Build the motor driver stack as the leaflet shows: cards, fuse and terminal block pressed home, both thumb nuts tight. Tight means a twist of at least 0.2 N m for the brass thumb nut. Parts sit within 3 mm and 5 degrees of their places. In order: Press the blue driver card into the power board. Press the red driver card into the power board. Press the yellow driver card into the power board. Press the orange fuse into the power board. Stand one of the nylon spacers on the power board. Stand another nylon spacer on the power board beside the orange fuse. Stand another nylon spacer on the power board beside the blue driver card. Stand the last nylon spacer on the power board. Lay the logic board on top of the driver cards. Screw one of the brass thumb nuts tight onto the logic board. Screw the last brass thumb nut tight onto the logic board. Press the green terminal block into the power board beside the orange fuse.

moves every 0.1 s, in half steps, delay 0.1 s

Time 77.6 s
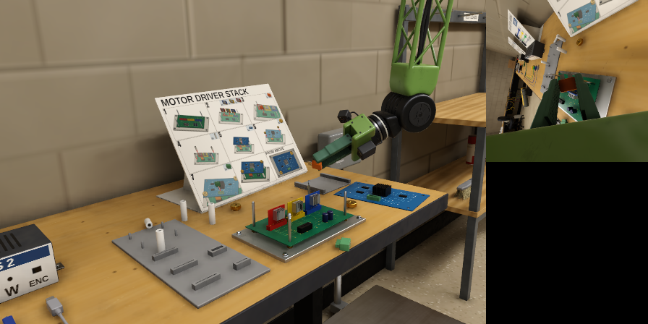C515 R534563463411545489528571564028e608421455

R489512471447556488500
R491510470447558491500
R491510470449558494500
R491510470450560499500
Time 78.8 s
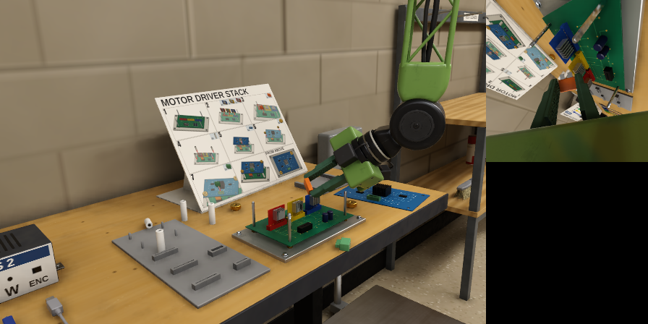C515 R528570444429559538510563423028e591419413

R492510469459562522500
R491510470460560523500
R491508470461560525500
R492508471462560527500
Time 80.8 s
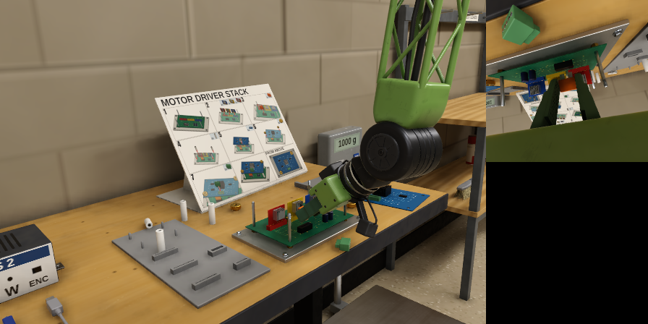C515 R525578430450564558424500435028e583425392

R500508500
R500510500
R500510500
R500510500
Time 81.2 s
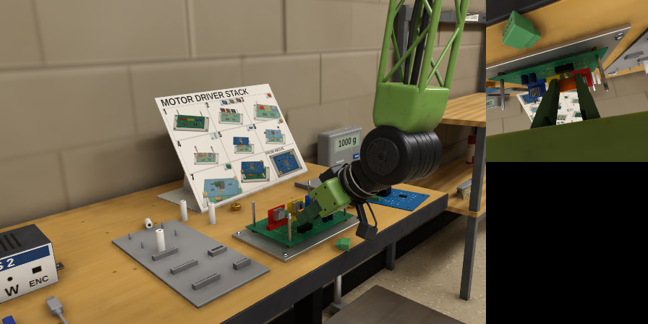C515 R525580430450564558424500435028e582426392

R499512498
R499514498
R498516501
R498518501
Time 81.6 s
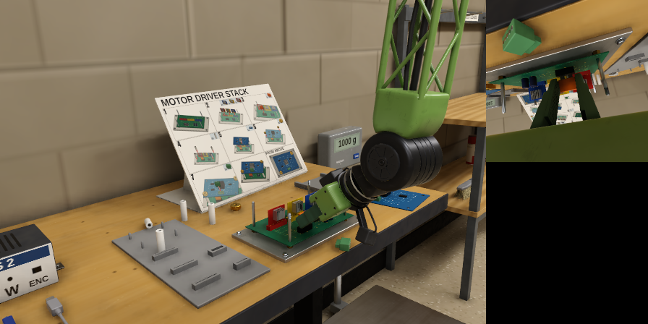C515 R525581430450563559424500435028e580428391

R498518501
R497518502
R497514502
hold
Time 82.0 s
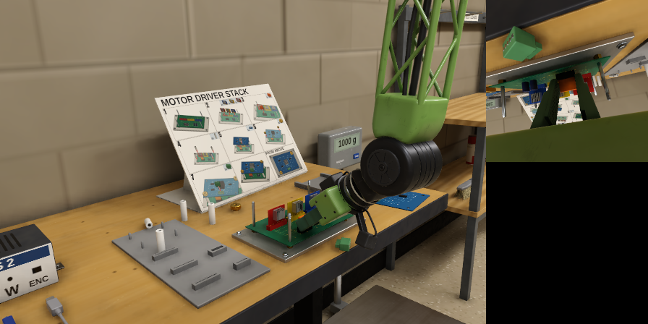C515 R525583430450563559424500435028e580429391

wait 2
R498508501
R498504501
R500500500
R500496500
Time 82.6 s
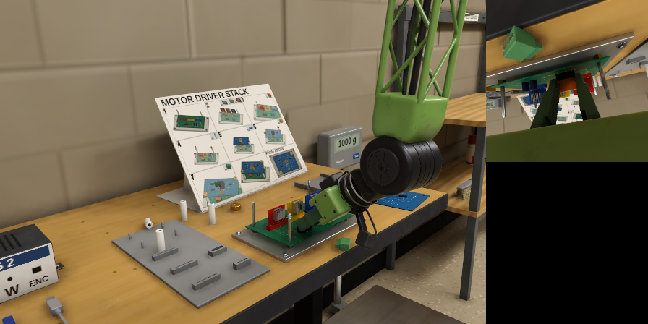C515 R525583430450564558424500435028e580429392

hold
hold
hold
R500498500501500502510
R500500500501500502508
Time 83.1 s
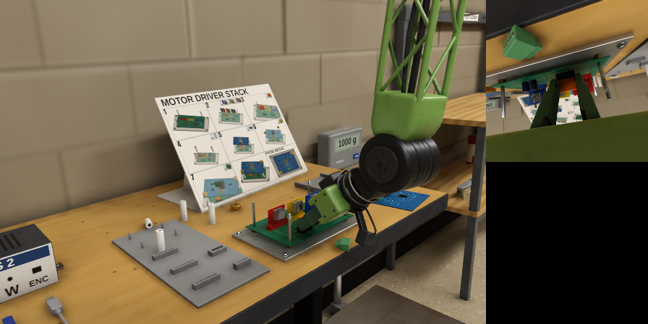C515 R525583430451565558424500435028e580429392

hold
R500502500502498499500
hold
hold
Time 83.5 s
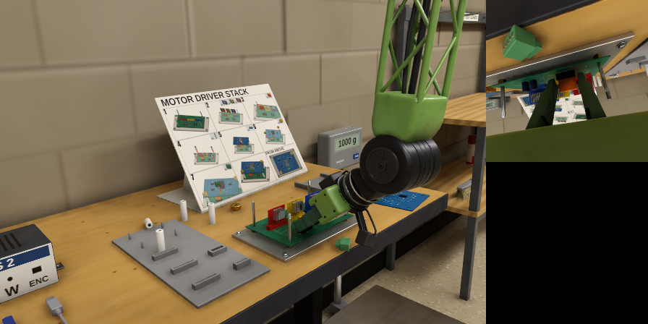C515 R525583430450564558424500435036e580429392

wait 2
R502494499
R504486495
R505472494
R503460493498502501500
